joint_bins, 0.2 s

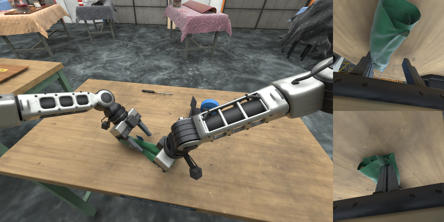R joints 91 16 -119 112 63 -49 50, 365 27 871, 19 28 -94, -84 55 0, 1. L joints 77 42 -103 84 126 -56 -85, 438 105 876, -20 -61 -77, 95 -32 0, 66. Torso joints 448. Base. Camera 123 4 1327, 73 3 -68, 5 -100 0

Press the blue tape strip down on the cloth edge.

129 128 129 129 130 127 128 7 128 128 128 128 128 128 128 153 128 128 128 128
